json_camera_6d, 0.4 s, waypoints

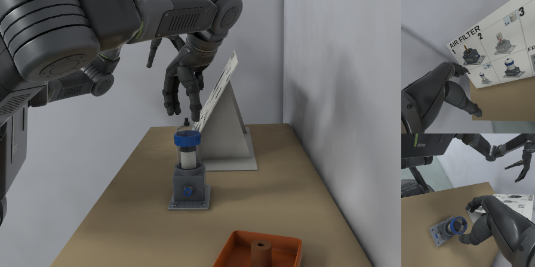R -33 -43 819, 4 96 26, -50 -21 84, 66, tips 11 7 124, 24 87 125, 7 89 125, -10 40 61, -22 41 54. L -100 -219 1281, 4 96 26, -97 10 -21, 96, tips 15 12 123, 21 -106 124, 4 -106 125, -13 -107 122, -28 -104 102. Base. Camera 357, -4 -96 -26
{"right": {"position": [-0.033, -0.043, 0.819], "rotation": [-0.864, 0.167, -0.474, -0.501, -0.207, 0.840], "gripper": 0.066, "thumb": [0.011, 0.007, 0.124], "index": [0.024, 0.087, 0.125], "middle": [0.007, 0.089, 0.125], "ring": [-0.010, 0.040, 0.061], "little": [-0.022, 0.041, 0.054]}, "left": {"position": [-0.100, -0.219, 1.281], "rotation": [0.230, 0.243, -0.942, -0.972, 0.099, -0.211], "gripper": 0.096, "thumb": [0.015, 0.012, 0.123], "index": [0.021, -0.106, 0.124], "middle": [0.004, -0.106, 0.125], "ring": [-0.013, -0.107, 0.122], "little": [-0.028, -0.104, 0.102]}, "base": [0.000, 0.000, 0.000]}

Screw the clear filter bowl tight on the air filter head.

{"right": {"position": [-0.107, -0.099, 0.777], "rotation": [-0.509, 0.243, -0.826, -0.860, -0.095, 0.502], "gripper": 0.093, "thumb": [0.015, -0.007, 0.124], "index": [0.024, 0.099, 0.126], "middle": [0.006, 0.102, 0.126], "ring": [-0.010, 0.040, 0.064], "little": [-0.022, 0.039, 0.059]}, "left": {"position": [-0.101, -0.219, 1.281], "rotation": [0.229, 0.242, -0.943, -0.972, 0.099, -0.211], "gripper": 0.096, "thumb": [0.015, 0.012, 0.123], "index": [0.021, -0.106, 0.124], "middle": [0.004, -0.106, 0.125], "ring": [-0.013, -0.107, 0.122], "little": [-0.028, -0.104, 0.102]}, "base": [0.000, 0.000, 0.000]}
